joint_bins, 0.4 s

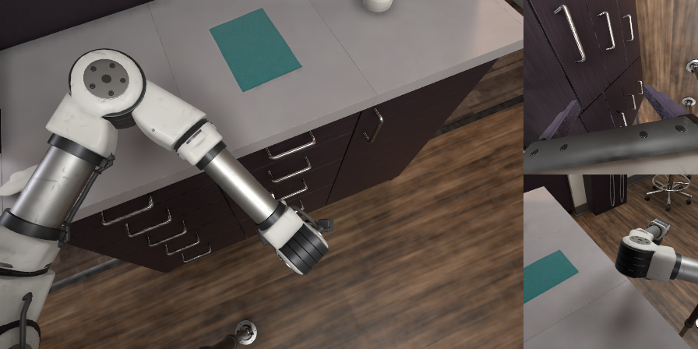R joints 40 102 115 117 99 94 -66, 339 -404 794, 53 8 -84, -85 2 -53, 110. Torso joints 606. Camera 149 -363 1469, 40 -9 -91, -37 -93 -7

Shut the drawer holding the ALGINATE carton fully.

done
